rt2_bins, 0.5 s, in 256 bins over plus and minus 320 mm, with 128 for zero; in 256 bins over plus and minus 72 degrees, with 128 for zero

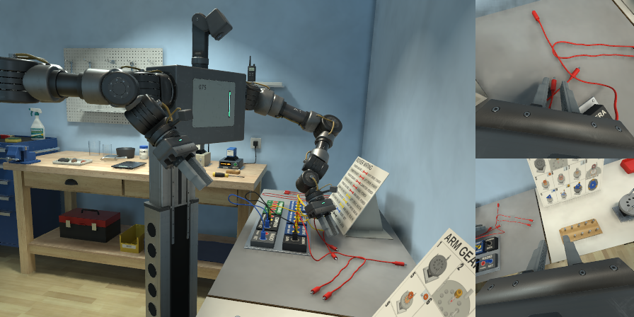R 468 -363 331, 65 29 -70, 42 -91 1, 32. L 524 222 61, 63 -14 -76, -21 -98 0, 23. Base. Camera 1018 -875 513, -65 74 -16, 75 66 3

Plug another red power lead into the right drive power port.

0 128 128 128 128 128 128 180 129 128 113 128 128 133 203 128 128 128
